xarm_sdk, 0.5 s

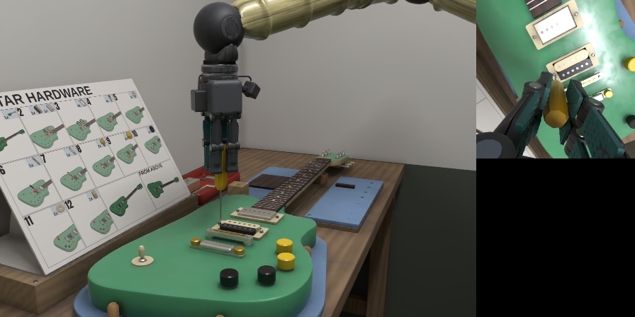R 764 -184 174, 0 0 -100, -65 76 0, 20. Base. Camera 469 568 379, 32 -92 -24, -94 -33 0
arm.set_servo_cartesian([764.1, -183.6, 173.7, 179.8, 0.1, -139.8])
arm.set_gripper_position(151)
base.move(0.0, 0.0, 0.0)

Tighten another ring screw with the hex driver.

arm.set_servo_cartesian([765.8, -184.1, 174.1, 179.7, 0.1, -80.2])
arm.set_gripper_position(0)
